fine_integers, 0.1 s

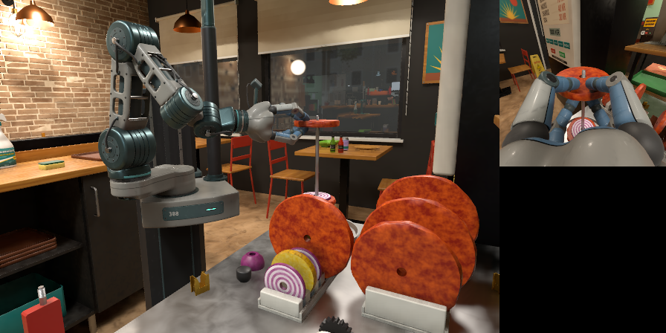R 300 329 324, 3 100 -8, 71 -7 -70, 20, tips 0 -20 155, 20 0 156, 0 19 155, -19 0 156. Base. Camera 1122 -96 382, -93 31 -19, 32 95 -3
30027,32941,32402,-15619,-6293,-6233,2019,0,-2006,15528,2002,0,15614,0,1913,15467,-1887,0,15572,0,0,0

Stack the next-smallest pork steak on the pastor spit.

30118,32986,28561,-15865,-6431,-6201,530,0,652,13858,-2088,-200,12327,100,-1686,12867,2011,-200,12574,6,2,-3
